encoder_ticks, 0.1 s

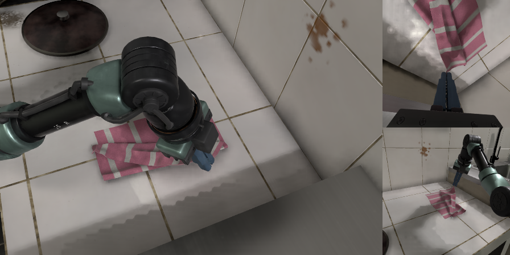R joints 12 49 7 72 -2 -99 32, 650 -153 75, 37 -5 -93, 72 65 25, 1. Torso joints 526. Camera 487 -367 559, 28 49 -83, 92 -39 9
2181,2608,2124,2868,2029,918,2415,1,526

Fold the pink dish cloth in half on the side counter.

2183,2614,2119,2870,2031,914,2400,0,526
